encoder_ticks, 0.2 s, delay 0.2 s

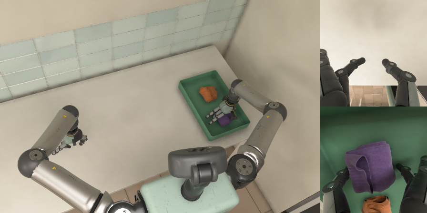R joints 92 63 -123 72 -60 10 10, 507 -555 823, 0 0 -100, -1 100 0, 106, tips 0 -62 144, 23 102 129, 0 62 146, -23 99 133. L joints 105 43 -121 92 -69 9 -135, 564 302 924, 1 1 -100, -6 -100 -1, 40, tips 0 30 145, 23 -102 129, 0 -28 146, -23 -103 129. Torso joints 761. Base. Camera -151 322 2364, 46 -30 -84, -39 -92 11
3096,2769,649,2867,1365,2164,2166,106,0,-62,144,23,102,129,0,62,146,-23,99,133,3240,2541,671,3100,1268,2149,511,40,0,30,145,23,-102,129,0,-28,146,-23,-103,129,761,0,0,2048

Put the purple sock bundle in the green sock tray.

3135,2787,658,2891,1321,2157,2162,105,0,-62,145,23,102,129,0,61,147,-23,103,129,3240,2541,671,3101,1268,2149,511,40,0,30,145,23,-102,130,0,-28,147,-23,-102,129,761,0,0,2048
